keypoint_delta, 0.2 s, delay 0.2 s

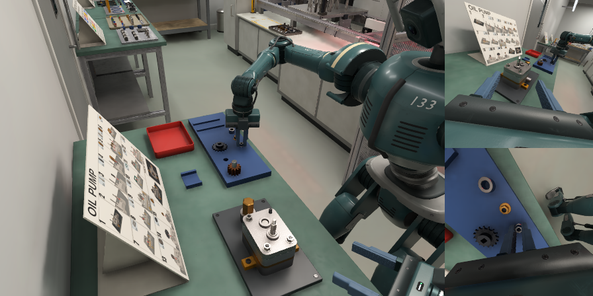R 55 596 885, -1 100 1, 100 1 1, 13. L 222 494 333, -75 13 65, 66 1 75, 75. Base. Camera 631, -1 57 82, 100 2 0

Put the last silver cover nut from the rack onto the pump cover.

R500487499508500499494500499 L500500500 B500500500
